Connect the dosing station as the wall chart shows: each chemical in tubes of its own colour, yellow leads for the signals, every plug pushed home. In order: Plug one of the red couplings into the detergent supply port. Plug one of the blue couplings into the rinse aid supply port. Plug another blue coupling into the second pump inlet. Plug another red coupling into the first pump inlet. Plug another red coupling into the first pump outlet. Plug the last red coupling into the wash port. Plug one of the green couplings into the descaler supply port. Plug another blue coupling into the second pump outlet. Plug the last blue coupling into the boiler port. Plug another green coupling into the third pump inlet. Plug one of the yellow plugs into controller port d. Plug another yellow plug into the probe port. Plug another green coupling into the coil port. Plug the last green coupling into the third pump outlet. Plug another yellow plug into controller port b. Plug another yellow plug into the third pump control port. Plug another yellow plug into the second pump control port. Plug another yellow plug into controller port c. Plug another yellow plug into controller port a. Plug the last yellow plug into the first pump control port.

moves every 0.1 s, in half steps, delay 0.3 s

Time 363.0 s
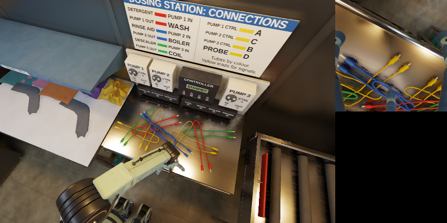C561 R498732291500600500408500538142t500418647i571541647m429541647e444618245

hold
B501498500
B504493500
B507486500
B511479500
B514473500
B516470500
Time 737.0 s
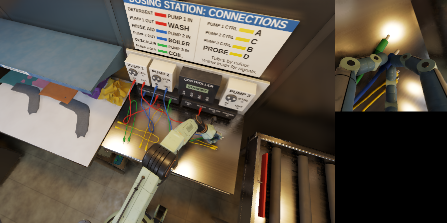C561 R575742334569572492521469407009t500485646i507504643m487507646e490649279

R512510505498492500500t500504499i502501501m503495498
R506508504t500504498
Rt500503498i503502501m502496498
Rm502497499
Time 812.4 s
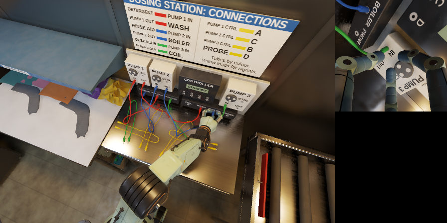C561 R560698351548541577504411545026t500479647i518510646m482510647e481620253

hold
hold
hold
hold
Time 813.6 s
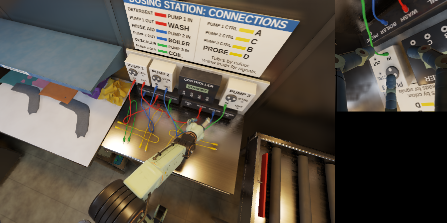C561 R542699338549554569476433570059t500462647i532519647m467519647e469612243

R445518465473478488500
R446520469475478490500
R448520473475478490500
R448522473475476490500
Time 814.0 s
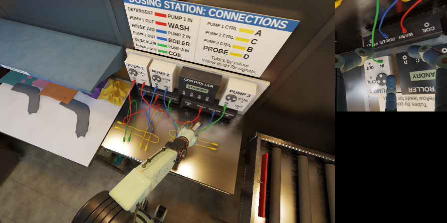C561 R531702330545563564459451577060t500462647i533519647m467519647e463608237

R450526474475476490500
R450526476477474492500
R450526478477476492500
R452526478477474492500
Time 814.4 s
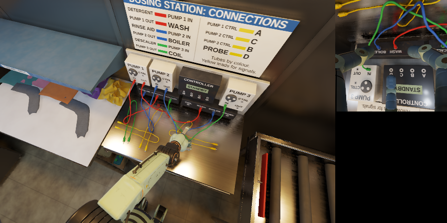C561 R519707323539571559442470575060t500462647i533519647m467519647e458606232

R453528482477474492500
R457528486476474494500
R461528489476474494500
R465528489478472494500
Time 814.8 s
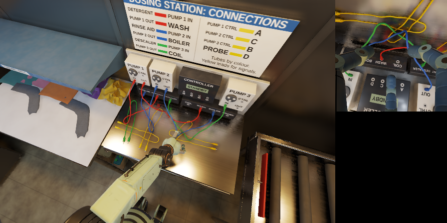C561 R509713318533578552426487566060t500462647i533519647m467519647e456605229

R467530489478472494500
R467532491478472494500
R469532491478472496500
R471532491478472496500
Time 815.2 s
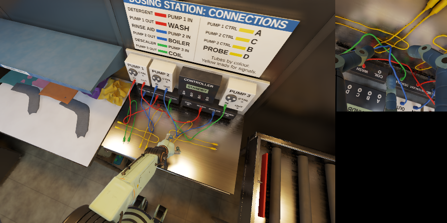C561 R501719315528585545414501551060t500462647i533519647m467519647e455605230

R474532494480472498500
R478532496480472498500
R480534498480470500500
R482534498482470502500
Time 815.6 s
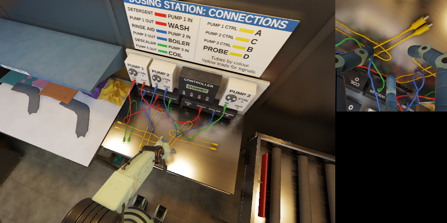C561 R494726312522591535405511530060t500462647i533519647m467519647e457606234

R486532499482472504500
R488530501484474505500
R490532501486480505500
R494534501490486503500
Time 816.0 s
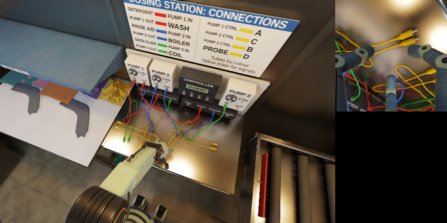C561 R489734312515595526401513507060t500462647i533519647m467519647e459609240

R496534500492492503500
R498528500494498503500
R500514502
R500504500
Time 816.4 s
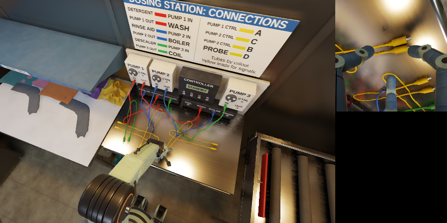C561 R487741312509598518401510492060t500462647i533519647m467519647e462612248

hold
hold
R498508502
R498514502
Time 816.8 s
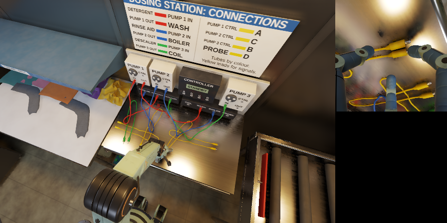C561 R487744312507598516401509491060t500462647i533519647m467519647e463614251

R498516500
R500514500
R504510500
R508504499
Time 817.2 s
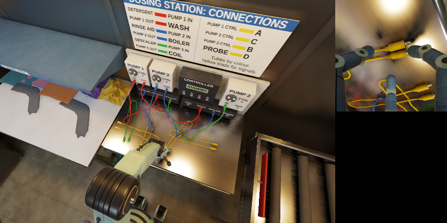C561 R487746312507598516401509491060t500462647i533519647m467519647e463614253

R512502497
R515500493
R519500490
R521500490
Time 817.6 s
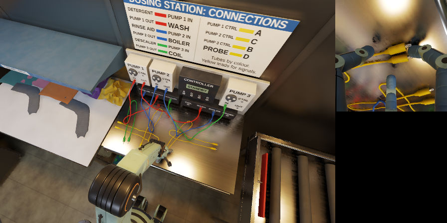C561 R488748312507598516401509491060t500462647i533519647m467519647e464615254

R525500490
R525500492
R525500492
R521500494
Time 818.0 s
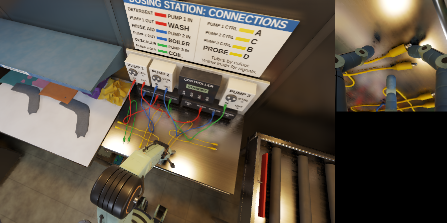C561 R492748310507598516401509491060t500462647i533519647m467519647e466615253

R512500497
hold
hold
hold
